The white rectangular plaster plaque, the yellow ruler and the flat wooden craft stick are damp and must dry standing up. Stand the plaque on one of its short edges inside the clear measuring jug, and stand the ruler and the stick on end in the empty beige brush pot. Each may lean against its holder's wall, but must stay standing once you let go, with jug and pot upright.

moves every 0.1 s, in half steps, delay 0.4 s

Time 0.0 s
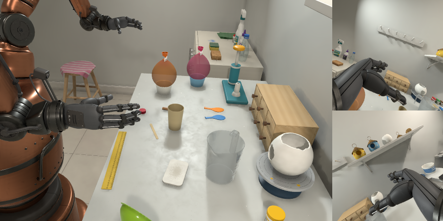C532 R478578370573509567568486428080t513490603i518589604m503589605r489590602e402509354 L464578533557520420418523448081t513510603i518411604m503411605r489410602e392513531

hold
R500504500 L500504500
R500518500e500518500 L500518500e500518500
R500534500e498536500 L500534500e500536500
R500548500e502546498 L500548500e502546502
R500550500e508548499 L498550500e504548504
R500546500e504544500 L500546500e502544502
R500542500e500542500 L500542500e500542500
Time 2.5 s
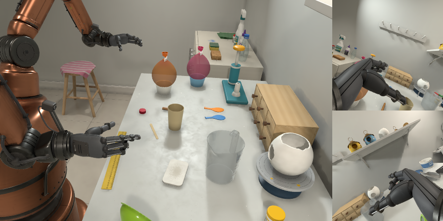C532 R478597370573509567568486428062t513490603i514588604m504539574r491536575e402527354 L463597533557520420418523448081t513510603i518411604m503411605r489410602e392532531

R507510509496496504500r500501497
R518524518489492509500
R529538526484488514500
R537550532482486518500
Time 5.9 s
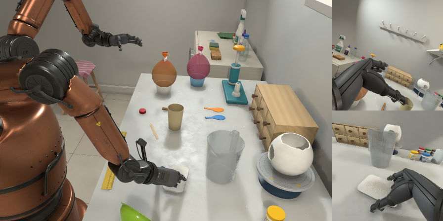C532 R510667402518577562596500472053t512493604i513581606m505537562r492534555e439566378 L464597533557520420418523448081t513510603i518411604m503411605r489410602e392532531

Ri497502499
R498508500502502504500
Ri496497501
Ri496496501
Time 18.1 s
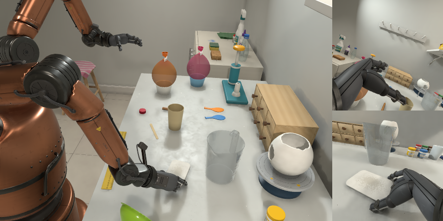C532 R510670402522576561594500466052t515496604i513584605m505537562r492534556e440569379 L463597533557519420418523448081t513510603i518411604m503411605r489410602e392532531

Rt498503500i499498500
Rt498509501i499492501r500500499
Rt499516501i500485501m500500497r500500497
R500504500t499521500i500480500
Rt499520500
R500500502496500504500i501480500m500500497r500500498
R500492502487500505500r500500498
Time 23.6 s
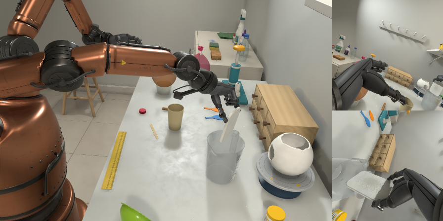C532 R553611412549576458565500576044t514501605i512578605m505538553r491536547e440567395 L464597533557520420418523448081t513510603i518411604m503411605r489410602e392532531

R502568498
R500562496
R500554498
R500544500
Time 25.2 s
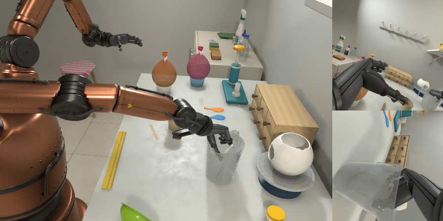C532 R553646412550577460563499578044t513501604i513578605m505538553r491536547e443589396 L464597533557520420418523448081t513510603i518411604m503411605r489410602e392532531

Rt502510501i501490501
Rt500501500i501500500
Rt500498500i501502500
Rt500496500i500504500
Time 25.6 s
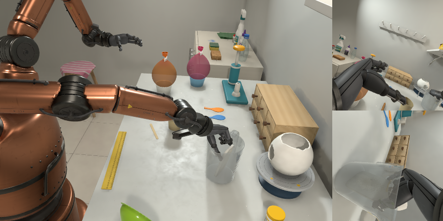C532 R553646412550577460563499578044t513501604i512578605m505538553r491536547e443589396 L463597533557520420418523448081t513510603i518411604m503411605r489410602e392532531

Rt500493500i500506500m500499502r500499502
Rt500493500m500499506r500498505
Rt500495499i500502500m500499507r501498505
R500500500m500499506r501499505
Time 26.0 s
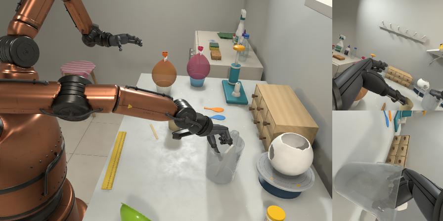C532 R553646412550577460563499578047t512499604i513580605m505538553r491536547e443589396 L464597533557520420418523448081t513510603i518411604m503411605r489410602e392532531

Rm500500504r500500504
Rt501499500r500500503
Rm500501502
hold
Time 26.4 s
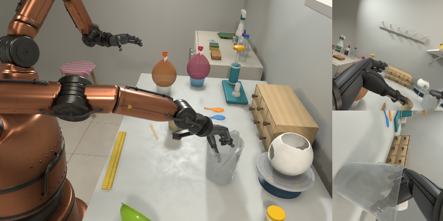C532 R553646412550577460563499578055t512493604i513585605m505536558r491534551e443589396 L464597533557520420418523448081t513510603i518411604m503411605r489410602e392532531

Rt501500500m500500501r500500501
R500494502i499502500
R498484504
R493468505500500500500
R487452507t499501500
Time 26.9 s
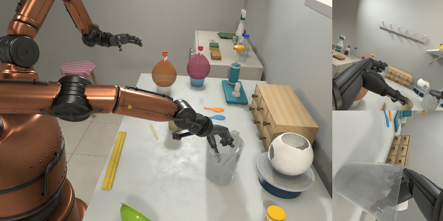C532 R553646412550577460563499578055t513492604i513584605m505537562r492534555e443590396 L464597533557520420418523448081t513510603i518411604m503411605r489410602e392532531

R476442515504502502500i500501500
R461438526507506505500
R443444538509510507500
R428456546511512509500
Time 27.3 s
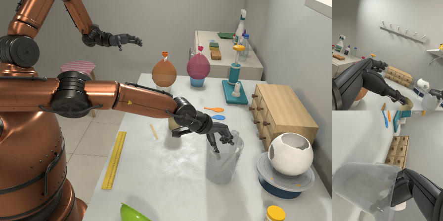C532 R552643412550577460563500578055t513492604i512584605m505537563r492534556e443585395 L464597533557520420418523448081t513510603i518411604m503411605r489410602e392532531

R420466551513514510500
R415476553515514510500
R415484555515514512500
R419490559515514512500
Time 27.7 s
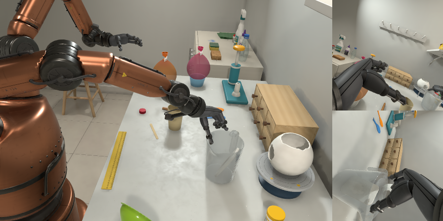C532 R544631417546580462566498575055t512493604i512585605m505537563r492534556e439564397 L464597533557520420418523448081t513510603i518411604m503411605r489410602e392532531

R420494563515516512500
R424496568517516512500
R427498570517516514500
R433502573517516514500
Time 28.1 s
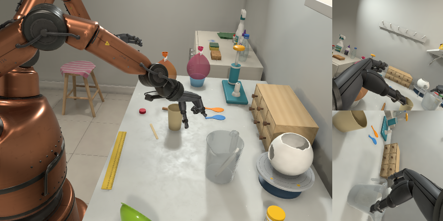C532 R524625430535588467575495566055t512493604i512585605m505537563r492534556e426543412 L464597533556519420418523448081t513510603i518411604m503411605r489410602e392532531

R438508579518518514500
R444516582518518514500
R452526583517516512500
R460540582517516512500
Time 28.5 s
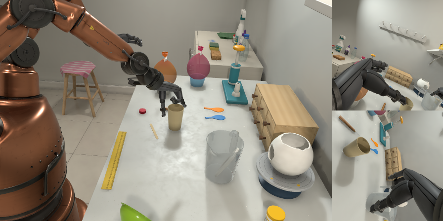C532 R508624445524594475583494556055t512493604i512585605m505537563r492534556e416537423 L463597533557519420418523448081t513510603i518411604m503411605r489410602e392532531

R467552577517516512500
R472564569515514510500
R479574560513512508500
R484582549511510507500
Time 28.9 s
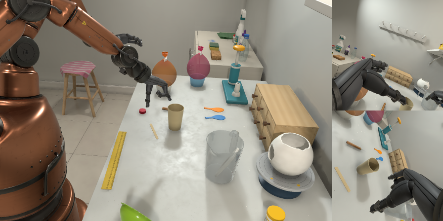C532 R497628461513598484589495545055t512493604i512585605m505537563r492534556e411539432 L463597533557520420418523448081t513510603i518411604m503411605r489410602e392532531

R488580537509508507500
R493570527507506505500
R496556520506504503500
R496544514504504500500
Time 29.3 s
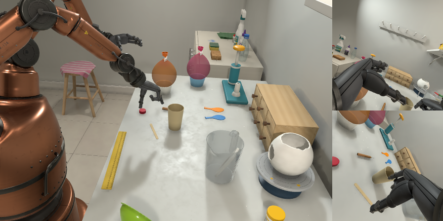C532 R490644478504600495594498534055t512493604i512585605m505537563r492534556e411552444 L463597533557520420418523448081t513510603i518411604m503411605r489410602e392532531

R497528508
R498512504
hold
hold
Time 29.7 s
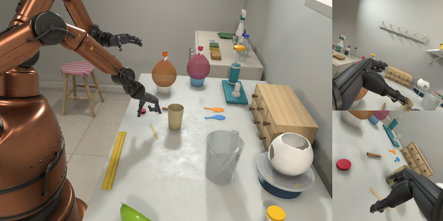C532 R488658484500600500595500530055t512493604i512585605m505537563r492534556e413563448 L464597533557520420418523448081t513510603i518411604m503411605r489410602e392532531

hold
hold
Rt500498500i500502500
Rt500497499i501503499
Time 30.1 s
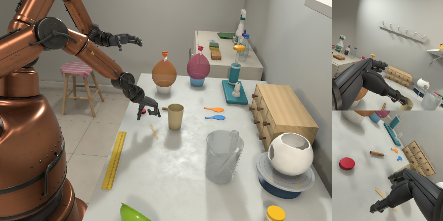C532 R488661484500600500596500529056t512492604i512586605m505537563r492534556e412564449 L464597533557520420418523448081t513510603i518411604m503411605r489410602e392532531

Rt501497499i501503499
Rt500498499
Rt500498500
Ri500503499
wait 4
R504510498t500506501i499495501
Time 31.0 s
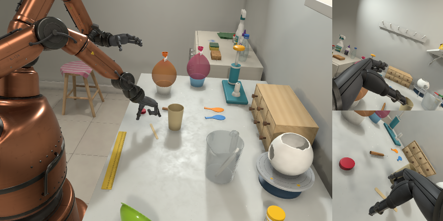C532 R488661484500600500596500529060t513489603i513587605m505537563r492534556e412564449 L464597533557520420418523448081t513510603i518411604m503411605r489410602e392532531

R510522497t501512499i500489497
R511534495t500515493i500488494
R508540497t500513488i500490489
R504538498t499510488i500491488
R502532498t501511492i501490492
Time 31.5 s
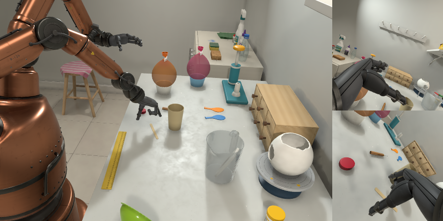C532 R489663484500600500596500529056t513492604i512585605m505537563r492534556e414566449 L463597533557520420418523448081t513510603i518411604m503411605r489410602e392532531

R500524498t501511496i501489496
R500516498t501509499i501491499
R500508500t500503500i500495500
R498506500500500502500i500495500
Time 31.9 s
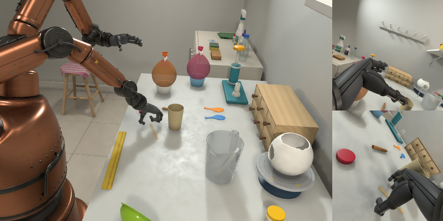C532 R490671484500600500596500530031t513509593i513570594m505537563r492534556e416573449 L464597533557520420418523448081t513510603i518411604m503411605r489410602e392532531

hold
Rt500501500i500497501
Rt501503500i501496501
R496504498t501504500i500496501
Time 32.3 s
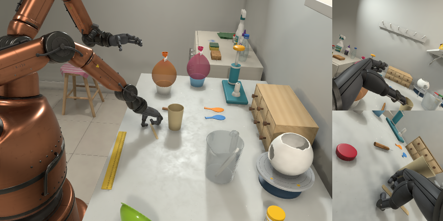C532 R490673484501600500596499530017t513518590i514560591m505537563r492534556e416575449 L463597533557520420418523448081t513510603i518411604m503411605r489410602e392532531

R498502498t501504500i500496500
Rt500504500i500496500
R498502498i500496500
Rt500503500i500496501
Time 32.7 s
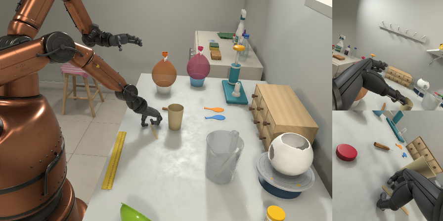C532 R491673484500600501596500530014t514519590i515556591m505537563r492534556e416575449 L463597533557519420418523448081t513510603i518411604m503411605r489410602e392532531

Rt500503500i500496501
Rt500503500i500496501
R498500500t500498500i500496500
Ri500496500
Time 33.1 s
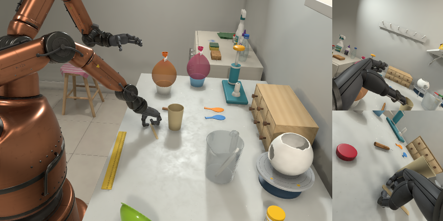C532 R490673484500600500596500530007t514524590i515551591m505536562r492534556e416575449 L463597533557520420418523448081t513510603i518411604m503411605r489410602e392532531

Ri500496500
Rt500501500i500499500
Rt501506498i501498498m500500498r500500498
Rt501509497i501495497m500500497
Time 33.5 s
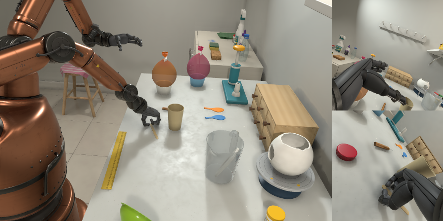C532 R490673484500600500596500530004t514525590i516546591m505536562r492534556e416574449 L464597533557520420418523448081t513510603i518411604m503411605r489410602e392532531

Rt501507498r500500497
Rt500504499i500496499m500500497
Ri501496498m500500497r500500498
R500496498r500500498
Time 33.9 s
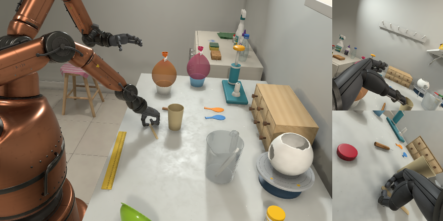C532 R490673484500600500596500530002t514526590i516545591m505536562r492534555e416574449 L464597533557520420418523448081t513510603i518411604m503411605r489410602e392532531

R500490498m500500497r500500498
R500478500502500500500t501506498i501495498r500500498
R502462500508502501500
R506450499512504503500m500500498r500500498
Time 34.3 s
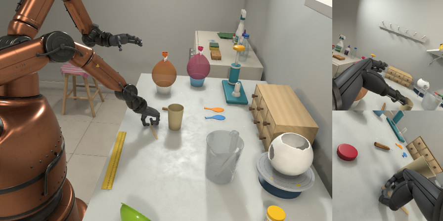C532 R490673484500600500596500530002t514526590i516545591m506537558r492534552e416574449 L463597533557520420418523448081t513510603i518411604m503411605r489410602e392532531

R508440497519506506500
R511432495525510507500
R515430494529512507500i500494496m500501499r500501498
R515432494533512508500
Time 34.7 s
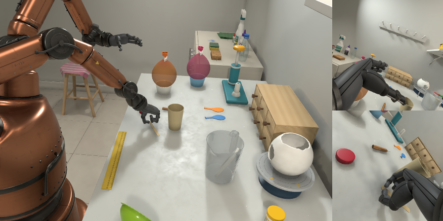C532 R490667484499600504596500528001t515527591i517544592m506537555r492534550e417568446 L463597533557519420418523448081t513510603i518411604m503411605r489410602e392532531

R515436494536510506500
R517440494534510506500
R517442494534512506500
R517444494534512504500
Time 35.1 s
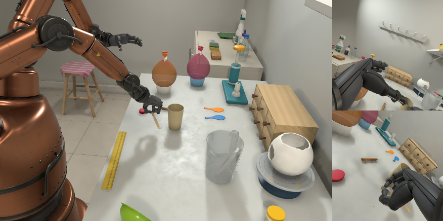C532 R493655483495598520597500522001t515527591i517544592m506537554r492534548e421559437 L463597533556519420418523448081t513510603i518411604m503411605r489410602e392532531

R519446492536512504500
R519448492536512504500
R519452492534512502500
R517454494534512500500
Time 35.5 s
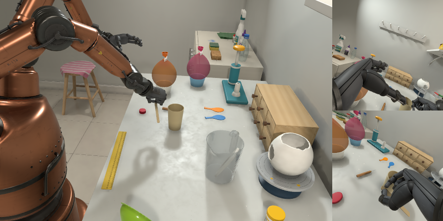C532 R496640483494588547599500513002t515526591i516544592m506538553r492535547e429551417 L464597533556519420418523448081t513510603i518411604m503411605r489410602e392532531

R519458494534510500500
R521462492534510500500
R521468492536512500500
R519472494536512498500
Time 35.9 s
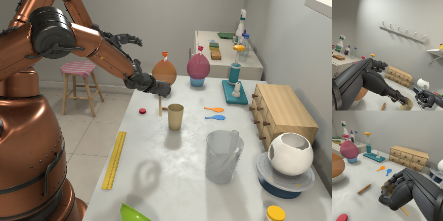C532 R501629482498573569600500503002t515526591i516544592m506538553r492535547e434552402 L464597533556520420418523448081t513510603i518411604m503411605r489410602e392532531

R521476492535512496500
R521482492535512496500e517554462
R521488492535512496500
R521492494535512494500
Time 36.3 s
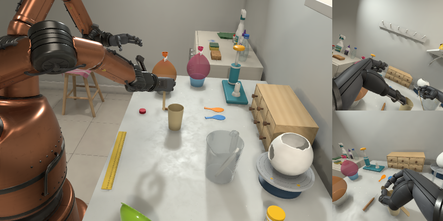C532 R505621482503555583600501496002t515526591i516544592m506538553r492535547e437557393 L464597533556520420418523448081t513510603i518411604m503411605r489410602e392532531

R521498492533512494500
R519502492531510496500
R517504494525508495500
R513506495519506494500
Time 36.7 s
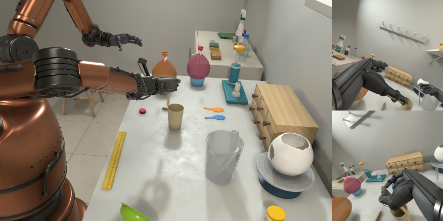C532 R510616481514529595599500486002t515526591i516544592m506538553r492535547e441572383 L464597533556520420418523448081t513510603i518411604m503411605r489410602e392532531

R506504499510504497500
hold
R498500500502500500500
R498500500
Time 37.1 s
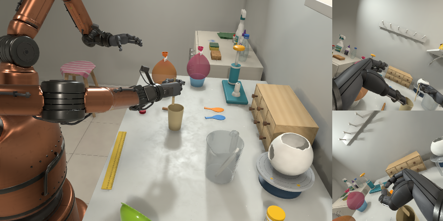C532 R514616480520510597598500479002t515526591i516544592m506538553r492535547e443584380 L464597533557520420418523448081t513510603i518411604m503411605r489410602e392532531

hold
hold
hold
R501510494508500497500
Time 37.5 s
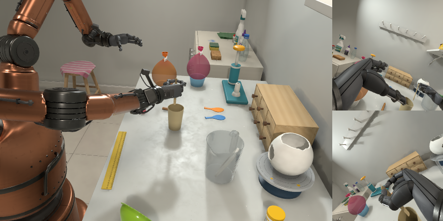C532 R515616480522505597597500478002t515526591i516544592m506538553r492535547e443588380 L463597533557520420418523448081t513510603i518411604m503411605r489410602e392532531

R501524490517500494500
R501538488517500494500
R501546492515500496500
R501558494i501495498m500500499r500501500
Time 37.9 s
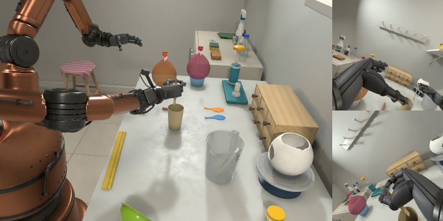C532 R515617479522502598598500478002t515526591i516544592m506538553r492535547e443590380 L463597533557519420418523448081t513510603i518411604m503411605r489410602e392532531

R501566494
R500566496502502500500
R500564496
R498556496500500500500
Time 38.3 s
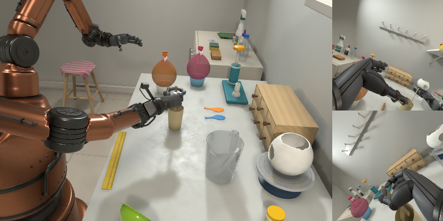C532 R515627478522492597598500478002t515526591i516544592m506538553r492535547e441605380 L464597533557520420418523448081t513510603i518411604m503411605r489410602e392532531

R498544498
R500530498
R500520500
R500510500
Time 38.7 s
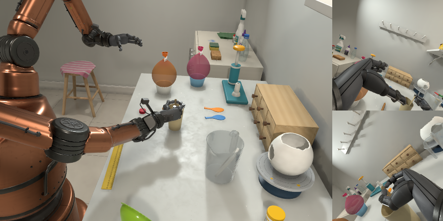C532 R515641477522491597597500478002t515526591i516544592m506538552r492536547e439614383 L464597533557520420418523448081t513510603i518411604m503411605r489410602e392532531

hold
hold
hold
Rt500503498i500497498
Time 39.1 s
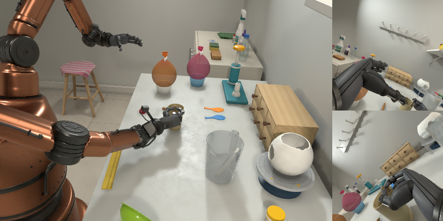C532 R515645477522491597598500478002t515526591i516544592m506538552r492536547e438617385 L464597533557520420418523448081t513510603i518411604m503411605r489410602e392532531

Rt500500501i500499500
Rt500498500i500502500
Rt500495500i500505500
Rt500491499i499514500m500499502r500499502
Rt498483502i497523499m500499506r500499504
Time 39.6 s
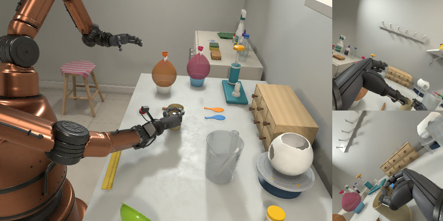C532 R515645477522491597597500478002t515526591i516544592m506538552r492536547e438617385 L464597533557520420418523448081t513510603i518411604m503411605r489410602e392532531

Rt498489500m500499507r500499504
Rt498493499m500500507r500499505
Rr500499504
Rt500499499r500499504
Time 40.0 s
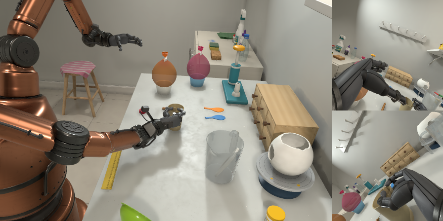C532 R515645477522491597597500478017t514517592i515557592m506537554r492535549e438617385 L464597533557520420418523448081t513510603i518411604m503411605r489410602e392532531

Rm500500501
hold
Rm500500501
hold
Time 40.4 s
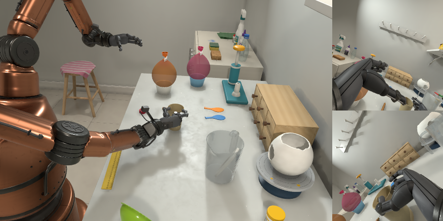C532 R515645477522491597597500478029t512510591i513568591m506536561r492534554e438617385 L464597533557520420418523448081t513510603i518411604m503411605r489410602e392532531

hold
R495498489
R493494475498500500500
R487488458494500501500
R480482449488498501500
